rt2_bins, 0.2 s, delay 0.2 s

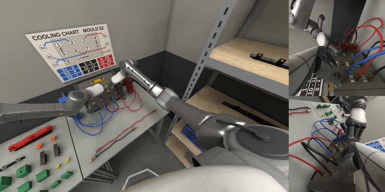R 768 -2 187, 37 13 -92, -28 96 3, 0, tips 18 40 122, 19 61 123, 7 48 70, -11 46 62. L 720 120 222, 72 14 -67, -37 91 -20, 10, tips 17 -32 122, 18 -70 124, 7 -47 80, -11 -44 71. Base. Camera 136 -24 713, 65 -22 -73, -32 -95 0

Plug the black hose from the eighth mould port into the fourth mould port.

0 128 128 128 128 128 128 228 128 127 128 128 128 128 129 127 128 128 128 129 128 128 128 128 128 128 232 128 128 128 128 128 128 128 128 128 128 128 128 128 128 128
